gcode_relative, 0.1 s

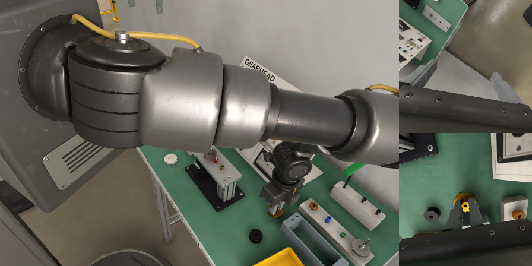R 386 -418 862, 0 0 -100, 91 -41 0, 14. L 583 188 1257, 0 0 -100, 0 100 0, 110. Base. Camera -92 -473 1554, 61 41 -68, 55 -83 0

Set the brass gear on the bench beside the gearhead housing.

T1 G91 G1 X0.9 Y-0.2 Z-2.6 A0.0 B0.0 C0.0 S0.2
